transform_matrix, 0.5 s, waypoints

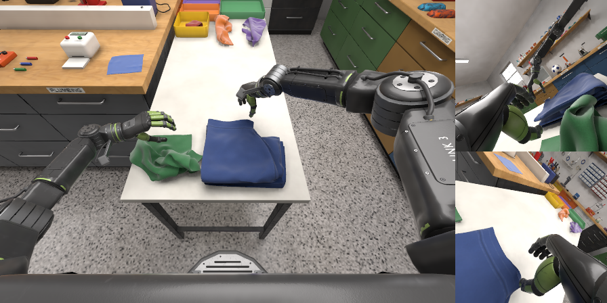R 662 -73 113, 4 2 -100, 90 44 5, 56, tips 15 11 124, 21 82 125, 4 82 125, -13 83 122, -28 85 109. L 531 209 116, 24 -73 -64, -20 61 -77, 50, tips 15 -14 124, 21 -79 125, 4 -80 125, -12 -80 122, -28 -82 110. Base. Head 0 55. Camera 97 1 630, 57 0 -82, 0 -100 0
right matrix: -0.439 0.897 0.043 0.662 0.898 0.439 0.023 -0.073 0.001 0.049 -0.999 0.113; gripper: 0.056; thumb: 0.015 0.011 0.124; index: 0.021 0.082 0.125; middle: 0.004 0.082 0.125; ring: -0.013 0.083 0.122; little: -0.028 0.085 0.109
left matrix: -0.951 -0.197 0.239 0.531 -0.310 0.608 -0.731 0.209 -0.001 -0.769 -0.639 0.116; gripper: 0.050; thumb: 0.015 -0.014 0.124; index: 0.021 -0.079 0.125; middle: 0.004 -0.080 0.125; ring: -0.012 -0.080 0.122; little: -0.028 -0.082 0.110
base: 0.000 0.000 0.000
head: -0.001 0.960

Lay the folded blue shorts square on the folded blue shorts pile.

right matrix: -0.439 0.897 0.043 0.662 0.898 0.439 0.024 -0.073 0.002 0.049 -0.999 0.113; middle: 0.004 0.083 0.125; little: -0.028 0.084 0.109
left matrix: -0.902 -0.308 0.304 0.561 -0.433 0.646 -0.629 0.194 -0.003 -0.698 -0.716 0.124; gripper: 0.052; thumb: 0.015 -0.013 0.124; index: 0.021 -0.081 0.125; middle: 0.004 -0.081 0.125; ring: -0.012 -0.082 0.122; little: -0.028 -0.083 0.110
